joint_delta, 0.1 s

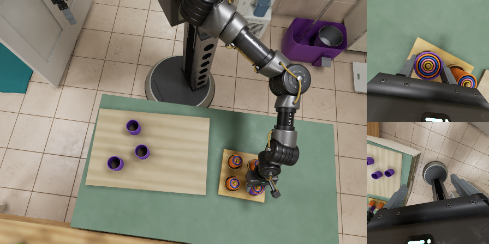R joints 134 -9 -108 86 -67 45 -173, 453 59 428, 0 0 -100, 0 -100 0, 110. L joints 114 128 -120 70 -52 -15 -79, 51 864 54, 13 36 -92, 94 -34 0, 57. Torso joints 875. Camera 363 748 1101, -14 -25 -96, -91 41 3

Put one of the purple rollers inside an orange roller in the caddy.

R500500500499500500500500 L502499498498501500499511
